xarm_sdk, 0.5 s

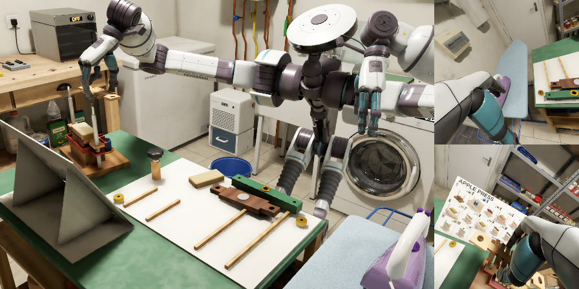R 758 -492 293, 0 0 -100, 95 -32 0, 33, tips 21 21 153, 21 94 155, 9 56 78. L 514 251 285, 0 0 -100, -94 -34 0, 119, tips 21 14 152, 30 -130 154, 6 -130 154. Camera 1583 394 684, -78 -44 -44, -50 87 3
right.set_servo_cartesian([758.1, -492.4, 293.3, -179.7, 0.1, 71.1])
right.set_gripper_position(236)
right.move_thumb(21.4, 21.4, 153.1)
right.move_index(21.4, 93.8, 154.6)
right.move_middle(8.7, 55.9, 78.4)
left.set_servo_cartesian([514.4, 251.3, 285.4, 179.8, -0.1, -70.1])
left.set_gripper_position(850)
left.move_thumb(21.4, 13.6, 151.9)
left.move_index(29.9, -129.6, 153.6)
left.move_middle(5.8, -130.1, 154.5)

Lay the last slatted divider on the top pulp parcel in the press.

right.set_servo_cartesian([752.1, -583.0, 285.6, -179.9, 0.2, 70.0])
right.set_gripper_position(128)
right.move_thumb(22.4, 39.0, 150.1)
right.move_index(23.4, 76.3, 151.6)
right.move_middle(8.7, 55.7, 78.2)
left.set_servo_cartesian([514.2, 251.6, 285.8, 179.8, -0.1, -70.1])
